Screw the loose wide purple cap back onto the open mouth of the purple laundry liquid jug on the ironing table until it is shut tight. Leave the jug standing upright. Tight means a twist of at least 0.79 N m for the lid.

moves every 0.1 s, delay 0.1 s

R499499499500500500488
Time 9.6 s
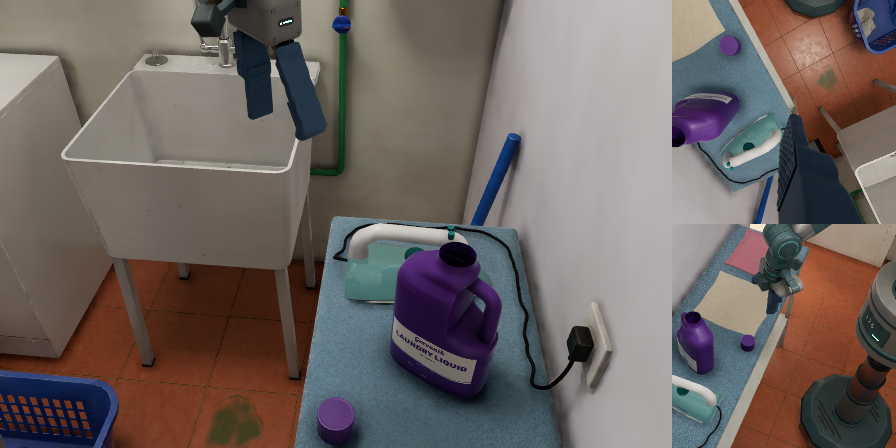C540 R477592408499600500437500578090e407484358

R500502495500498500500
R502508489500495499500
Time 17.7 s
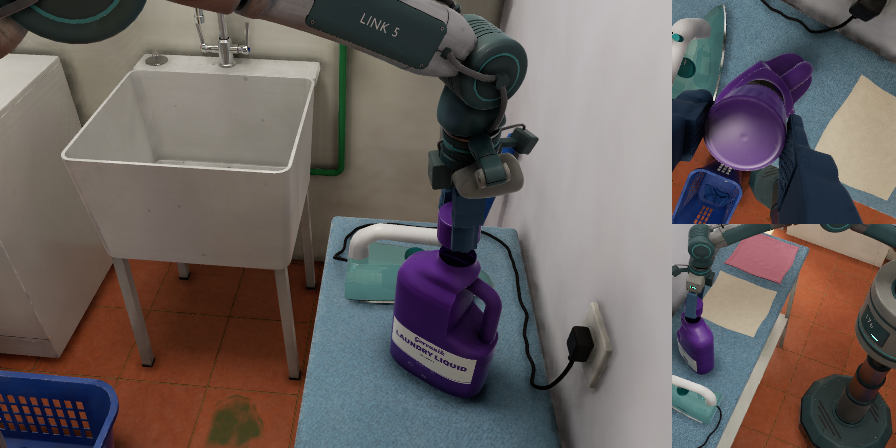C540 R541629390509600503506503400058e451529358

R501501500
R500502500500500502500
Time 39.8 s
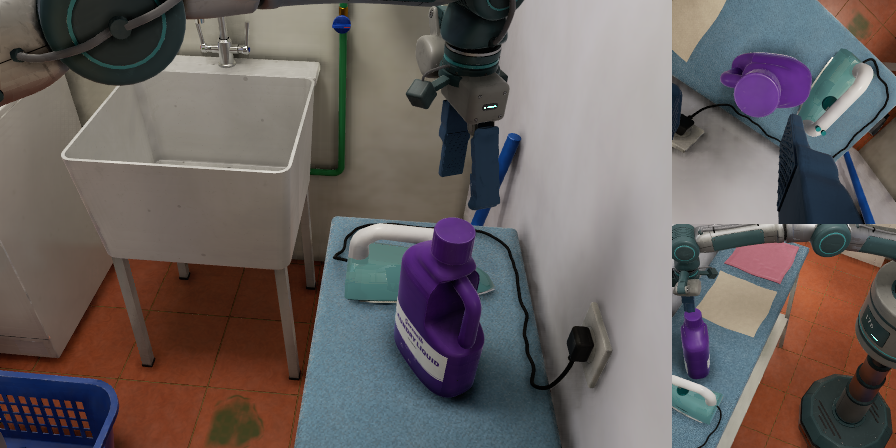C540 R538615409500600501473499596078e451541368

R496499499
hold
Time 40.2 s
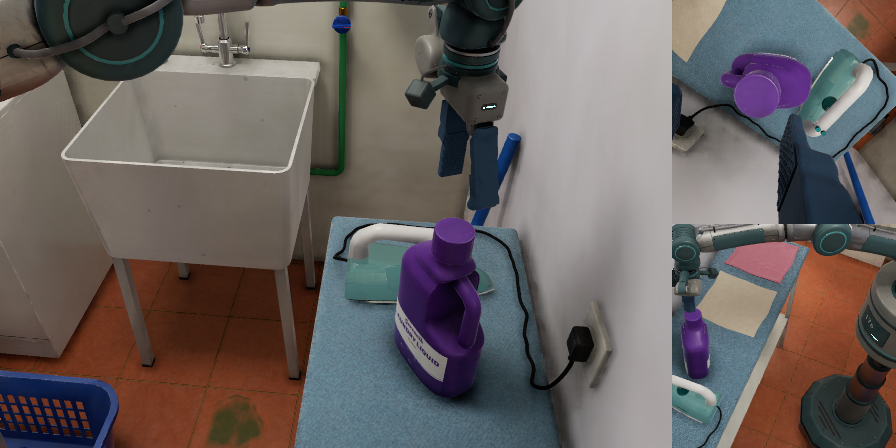C540 R538614409500600501473499596078e451541368

hold
hold
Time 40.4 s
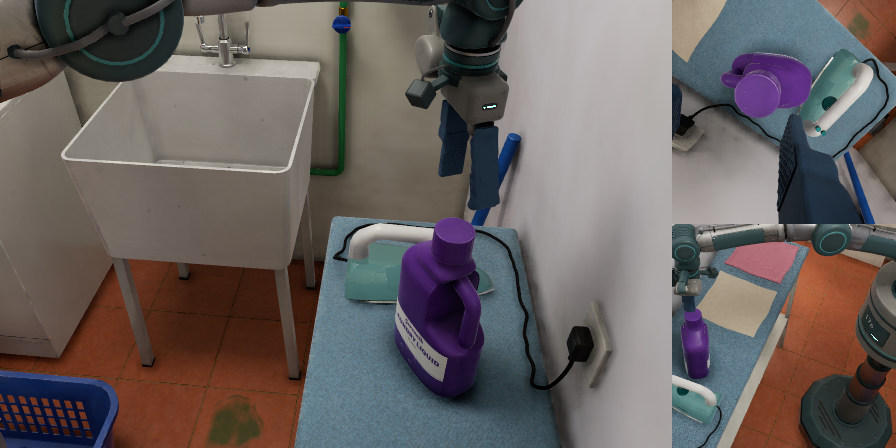C540 R538614409500600501473499596078e451541368

hold
hold
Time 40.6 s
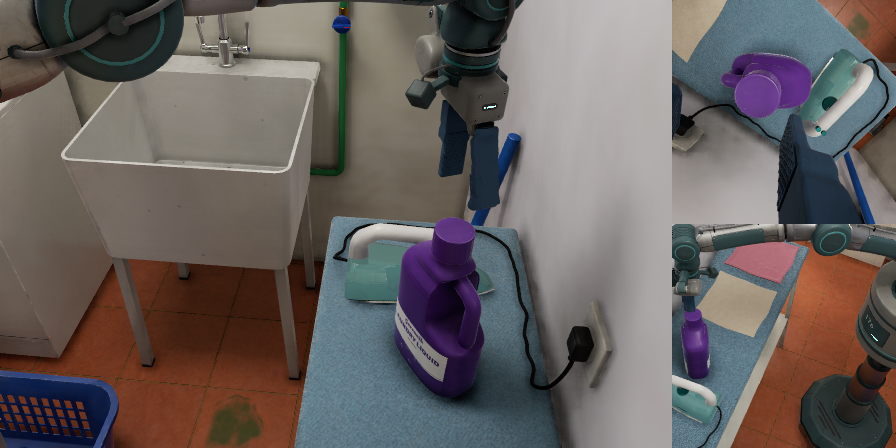C540 R538614409500600501473499596078e451541368

hold
hold
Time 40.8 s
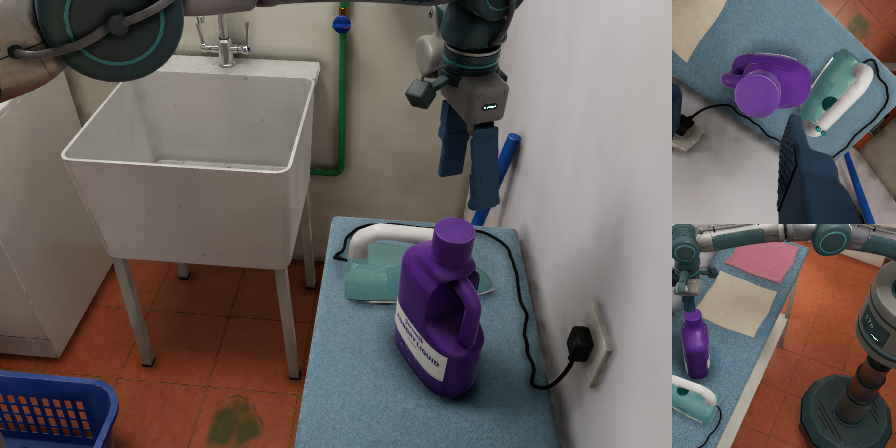C540 R538614409500600501473499596078e451541368

hold
hold
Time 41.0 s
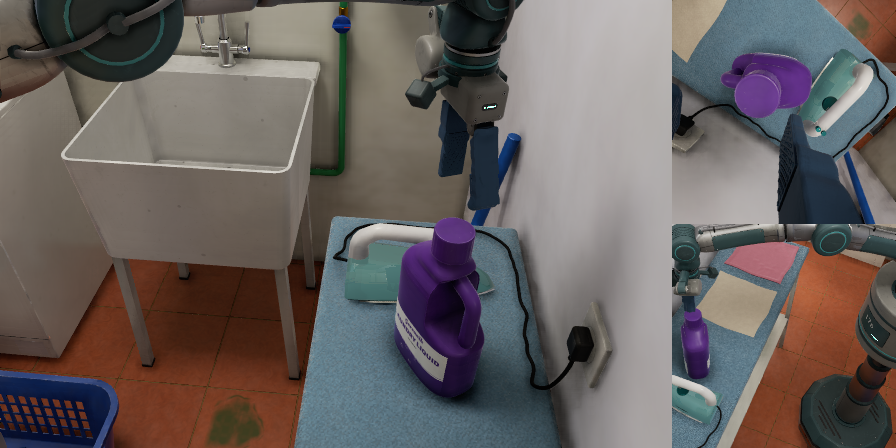C540 R538614409500600501473499596078e451541368

done
